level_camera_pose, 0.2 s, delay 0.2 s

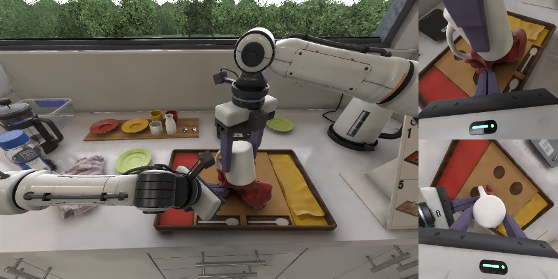R 80 315 303, 1 100 -2, 86 0 51, 76. L 42 426 282, 51 72 47, 67 1 -74, 2. Base. Head -3 39. Camera 464, 0 63 78, 100 0 0
R520579326501600498586500551076 L511607320551572547567501426002 B500500500 E500500

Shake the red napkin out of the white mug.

R520577326500600499586500550067 L510609320550574546567500426000
